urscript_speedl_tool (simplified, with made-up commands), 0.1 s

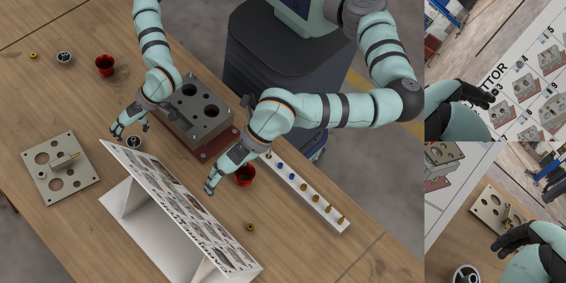R -136 1272 764, 0 100 0, -93 0 -37, 58, tips 12 4 105, 18 75 105, 3 75 105. L 94 1053 532, 0 100 1, 76 0 65, 81, tips 13 10 103, 18 -89 104, 3 -90 105. Base. Camera 2143, 5 86 50, 100 -6 0

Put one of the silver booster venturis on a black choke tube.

right: speedl(in_tool([0.001, -0.005, 0.069, 0.00, 0.00, 0.00]), a=5)
right: rq_move(71)
right: set_thumb([0.000, 0.000, 0.000])
right: set_index([0.000, 0.000, 0.000])
right: set_middle([0.000, 0.000, 0.000])
left: speedl(in_tool([0.000, 0.000, 0.000, 0.00, 0.00, 0.00]), a=5)
left: rq_move(0)
left: set_thumb([0.000, 0.000, 0.000])
left: set_index([0.000, 0.000, 0.000])
left: set_middle([0.000, 0.000, 0.000])
set_base([0.000, 0.000, 0.00])
